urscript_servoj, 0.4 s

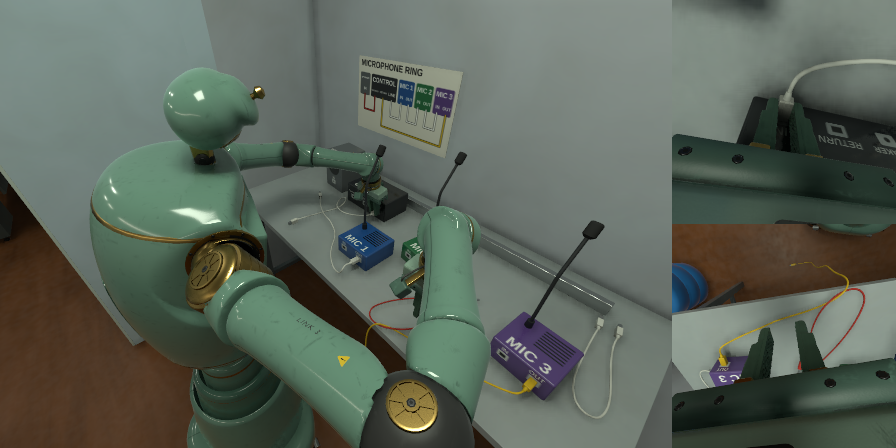R joints 130 70 -115 123 134 -106 65, 405 -324 999, 0 0 -100, -32 95 0, 27. L joints 79 33 -76 76 94 -99 87, 612 231 845, 17 4 -98, -26 96 0, 15. Torso joints 281. Base. Camera 104 -593 1507, 31 74 -60, 92 -40 -2
servoj([2.2655, 1.2251, -2.0117, 2.1394, 2.3331, -1.8478, 1.1262]) # right
rq_move(193) # right
servoj([1.3755, 0.5785, -1.3232, 1.3214, 1.6458, -1.7216, 1.5174]) # left
rq_move(221) # left
set_torso([0.281])
set_base([0.000, 0.000, 0.0000])

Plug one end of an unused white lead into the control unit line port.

servoj([2.2647, 1.2202, -2.0113, 2.1338, 2.3352, -1.8477, 1.1249]) # right
servoj([1.3733, 0.5721, -1.3203, 1.3011, 1.6395, -1.7132, 1.5003]) # left
rq_move(237) # left
set_base([0.000, 0.000, 0.0002])
